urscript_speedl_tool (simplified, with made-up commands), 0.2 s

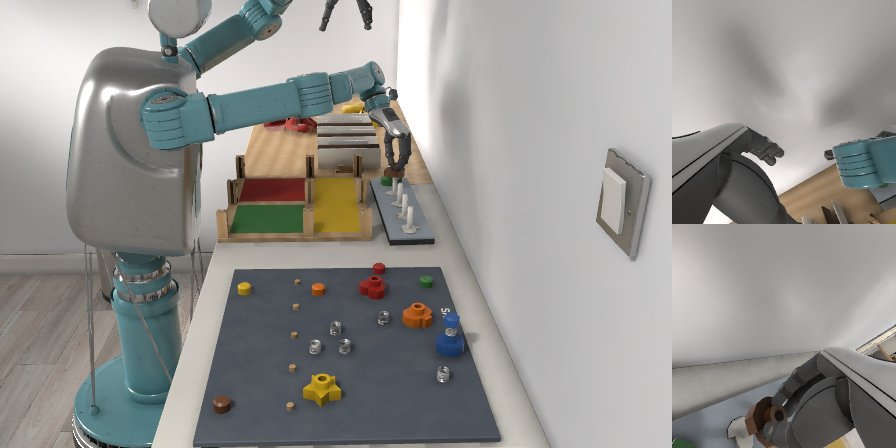R 149 549 1605, 1 100 -2, 55 -2 -84, 16, tips 14 31 124, 21 62 125, 4 62 125. L 24 238 1756, 0 100 0, -97 0 -25, 96, tips 15 12 123, 21 -106 124, 4 -106 125. Base. Camera 652, 0 41 91, 100 0 0

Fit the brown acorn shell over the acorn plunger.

right: speedl(in_tool([0.004, -0.005, 0.011, 0.03, 0.02, 0.21]), a=5)
right: rq_move(252)
right: set_thumb([0.004, -0.007, 0.001])
right: set_index([0.001, 0.007, 0.002])
right: set_middle([0.000, 0.000, 0.000])
left: speedl(in_tool([0.000, 0.000, 0.000, 0.00, 0.00, 0.00]), a=5)
left: rq_move(0)
left: set_thumb([0.000, 0.000, 0.000])
left: set_index([0.000, 0.000, 0.000])
left: set_middle([0.000, 0.000, 0.000])
set_base([0.000, 0.000, 0.00])
